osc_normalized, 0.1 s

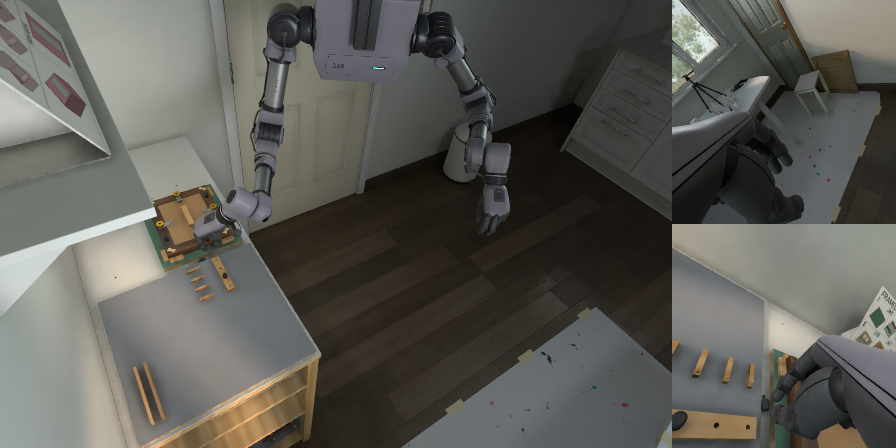R 414 -455 82, -3 -6 -100, 9 -99 5, 0, tips 15 38 124, 21 56 126, 5 44 72, -11 40 64, -27 38 58. L 402 401 202, 1 -1 -100, -100 1 -1, 34, tips 15 -23 124, 23 -71 125, 5 -71 125, -11 -40 66, -27 -38 60. Base. Camera 1274 -168 1142, -67 9 -73, 4 100 8

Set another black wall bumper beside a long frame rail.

[-0.014, -0.062, -0.062, -0.001, 0.041, 0.105, 0.52, 0.000, 0.000, 0.000, 0.000, 0.008, 0.000, 0.000, 0.000, 0.000, 0.000, 0.000, 0.000, 0.000, 0.000, 0.000, 0.000, 0.000, 0.000, 0.000, 0.000, 0.000, 0.29, 0.000, 0.000, 0.000, 0.000, 0.000, 0.000, 0.000, 0.000, 0.000, 0.000, 0.000, 0.000, 0.000, 0.000, 0.000, 0.000, 0.000, 0.000]
